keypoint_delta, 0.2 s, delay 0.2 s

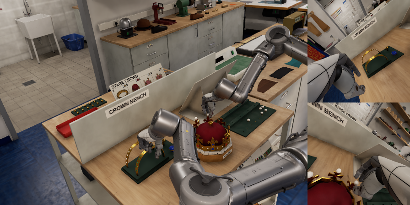R 202 775 1164, -3 100 4, -32 -5 94, 20, tips 16 32 134, 26 69 136, 7 69 135, -11 43 71. L -80 696 800, 0 100 0, 67 0 -74, 16, tips 15 -28 134, 17 -73 135, 7 -47 80, -11 -44 71. Base. Camera 1797, -6 50 86, 99 11 0

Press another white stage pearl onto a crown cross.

R553496523507500495497500501t500499500i500500500m500500500r500500499 L501500500496499502502499496t500500500i500500500m500500499r500500499 B500500500
